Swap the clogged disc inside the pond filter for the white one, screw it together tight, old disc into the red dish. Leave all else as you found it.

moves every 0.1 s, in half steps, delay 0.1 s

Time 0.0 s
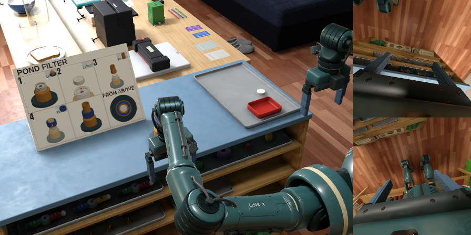C537 R592683496500600501590500543110e648663534 L487714466501600499409500458110e502673394

hold
R500496500 L500496500
R500482500e500482500 L500484500e500484500
R500466500e500466500 L500466500e500466500
R500452500e500454500 L500452500e500454500
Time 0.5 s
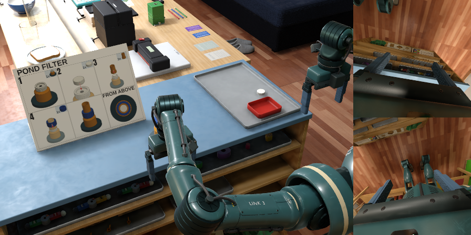C537 R592679496500600501590500543110e648659533 L487710466501600499409500458110e502670394

R500446500e499450497 L500444500e502448501
R500448500e499450497 L500448500e502448501
R501454498e500454500 L500454500e500454500
R500456500e500456500 L500456500e500456500
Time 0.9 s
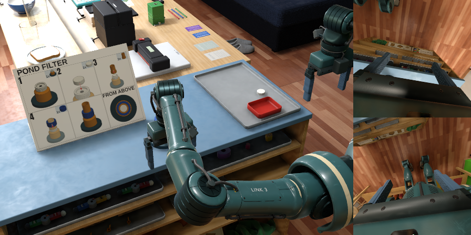C537 R592669496500600501590500543110e648649533 L487700466501600499409500458110e502659394

R500456500e500456500 L500456500e500456500
R500460500e500458500 L500460500e500458500
R500472500e500464504 L500472500e496466498
R499488502 L500488500
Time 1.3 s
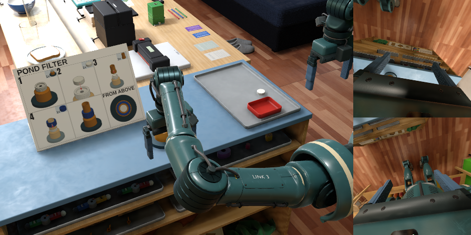C537 R592660496500600501590500543110e648640533 L487692466500600499409500458110e502651394

hold
R500500500
hold
hold
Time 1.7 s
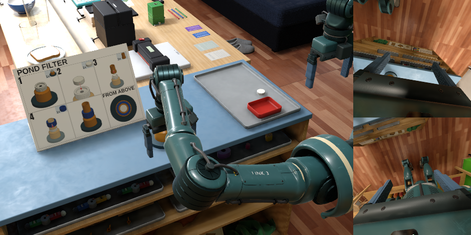C537 R592660496500600501590500543110e648640534 L487691466501600499409500458110e501650394

L500498500
B502503500
B506507500
B511513500
B515518500
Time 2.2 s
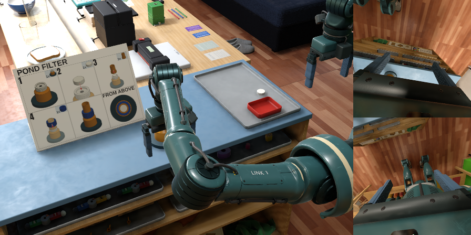C537 R590660497499600501590500543110e645640534 L485691466500600499409500458110e498650395

B519523500
B523527500
B526531499
B528534499
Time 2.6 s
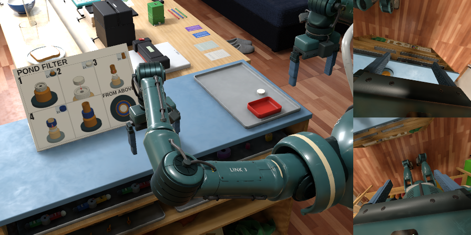C537 R577660500499600501590500543110e631640538 L472691470500600499409500458110e484650398

B530536500
B531537500
B532538500
B531538499
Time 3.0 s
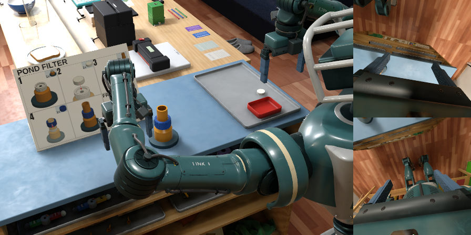C537 R558660505500600501590500543110e612640543 L453691475501600499409500458110e465650404

B531537500
B529535500
B527532500
B524529499
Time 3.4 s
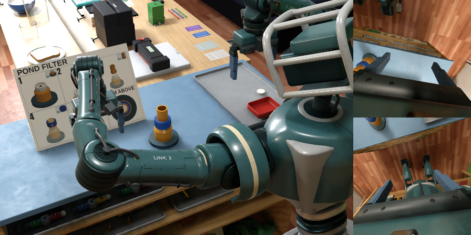C537 R539660510500600501590500543110e593640548 L433691480501600499409500458110e446650408

B521525500
B517521500
B513516500
B509511500
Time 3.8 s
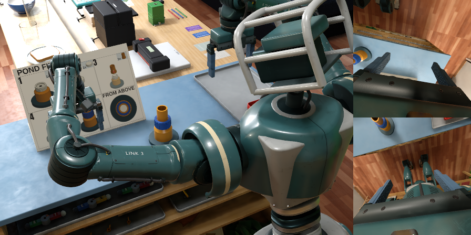C537 R526660514500600501590500543110e582640551 L421691483501600499409500458110e435650412

B505505500
hold
hold
hold
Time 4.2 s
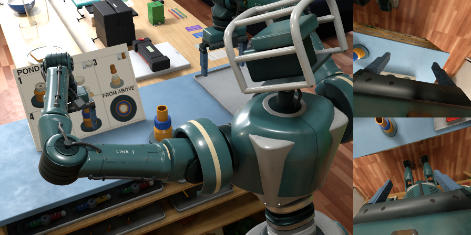C537 R524660514500600501590500543110e580640551 L418691484501600499409500458110e433650412

hold
hold
hold
hold
hold
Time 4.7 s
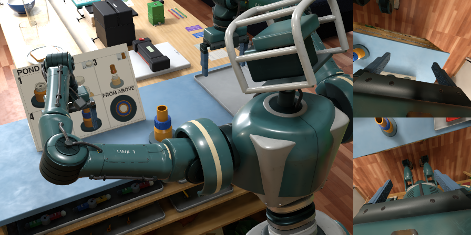C537 R524660514500600501590500543110e580640551 L418691484501600499409500458110e433650412

L499502497501502498500
L498504495502504496500
L496506494504508495500e499512493
L494508493507510494500
L495510491508514492500e497526486
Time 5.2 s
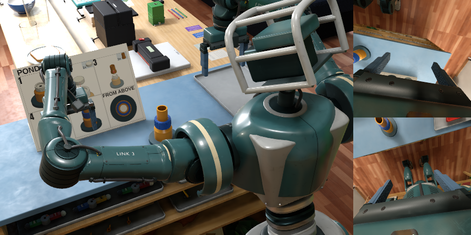C537 R524660514500600501590500543110e580640551 L418692483503600501408503462110e433653410

L497516492508518491500e497530488
L498518495508522491500e495538487
L501522498511528489500e493546491
L504524502514532488500e492552494
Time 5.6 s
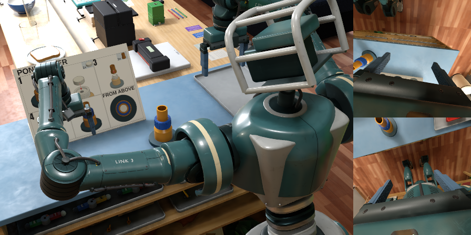C537 R524660514500600501590500543110e580640551 L417695482511599507404512475110e431661408

L508526508516536487500
L512526518518540488500e489552511
L517526527520546489500e487554521
L524524536522552490500e485560526
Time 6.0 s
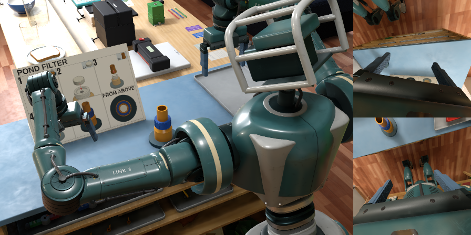C537 R524660514500600501591500543110e580640551 L419701484523596515403522504110e429673409

L529520545523556492500e484556537
L536514554524558495500e485546546
L541508561525562498500e486538555
L546502565526568500500e486530564
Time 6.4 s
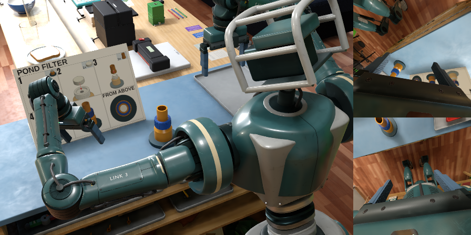C537 R524660514500600501591500543110e580640551 L426704494535592519415523547110e426683419

L550498567526574505500e487520571
L552494568526580511500e490510576
L554494568526586515500e492502579
L551492563526588522500e495490583
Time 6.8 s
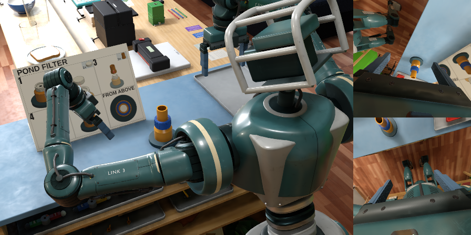C537 R524660514500600501590500543110e580640551 L436704508540590514453507588110e424686435

L551488559525588524500e500486578
L549484553522586525500e503476575
L545482547518582525500e505466570
L539480541514578528500e508460564
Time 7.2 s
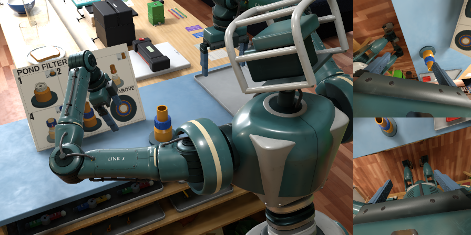C537 R524660514500600501590500543110e580640551 L447701520531595506515488598110e425681451

L535480536511572526500e509460556
Re502498501 L530478532510564524500e512458549
L526480526506558522500e513462542
L521480522504550521500e513464536
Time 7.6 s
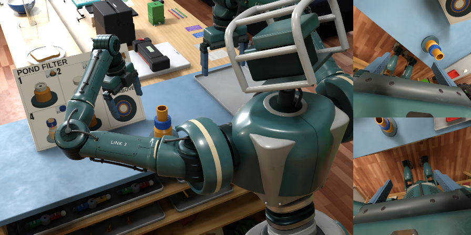C537 R524660514500600501590500543110e580640551 L453697527516599502562489577110e427673462

L518482519503542519500e512462527
L512484514502534516500e510472522
L509488508499526513500e508480517
L506492507499518508500e506486511
